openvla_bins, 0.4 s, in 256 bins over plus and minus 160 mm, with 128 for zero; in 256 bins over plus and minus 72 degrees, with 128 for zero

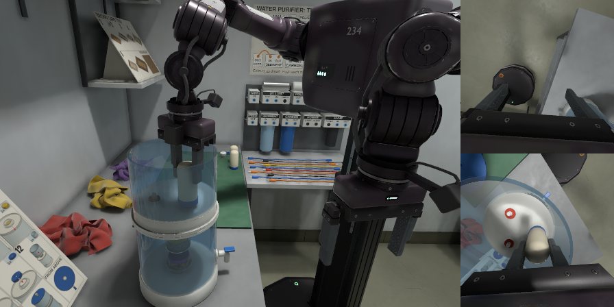R -90 43 550, -3 93 36, 85 22 -49, 41. L 201 147 401, -3 93 37, -98 4 -19, 110. Base. Camera 1322, 3 -93 -36

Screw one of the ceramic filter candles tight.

128 128 128 128 128 128 130 128 128 128 128 128 128 255 128 128 128
